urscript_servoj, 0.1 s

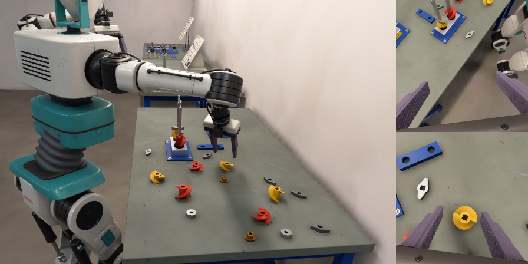R joints 93 75 -116 114 -115 48 38, 479 -346 77, 41 9 -91, 19 -98 -1, 72. L joints 113 66 -91 101 -57 92 -49, 421 250 349, 0 -42 -91, -100 0 0, 128. Torso joints 364. Base. Camera -541 -990 629, 74 57 -37, 62 -78 5
servoj([1.6147, 1.3032, -2.0178, 1.9876, -2.0088, 0.8297, 0.6704]) # right
rq_move(111) # right
servoj([1.9745, 1.1511, -1.5807, 1.7641, -0.9883, 1.6086, -0.8556]) # left
rq_move(0) # left
set_torso([0.364])
set_base([0.000, 0.000, 0.0000])

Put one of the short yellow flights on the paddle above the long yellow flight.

servoj([1.5799, 1.2824, -2.0225, 1.9537, -2.0539, 0.8120, 0.7318]) # right
set_base([0.000, 0.000, 0.0001])
